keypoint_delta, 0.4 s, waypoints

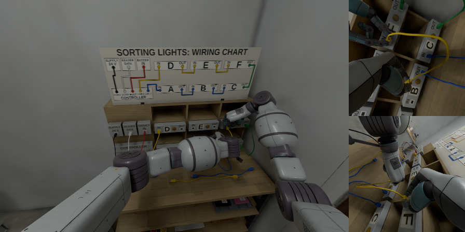R 343 455 690, -7 91 41, -100 -5 -6, 3, tips 22 41 153, 25 72 155, 9 56 79. L 230 571 652, -44 79 43, -39 27 -88, 2, tips 20 -42 153, 24 -73 155, 9 -56 79. Base. Head 0 29. Camera 694, 0 48 88, 100 0 0

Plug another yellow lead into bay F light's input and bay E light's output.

R500501502495499499504499500t500513496i501487496m500500499 L500500501502499503498502495t502493498i501506498m500500499 B500500500
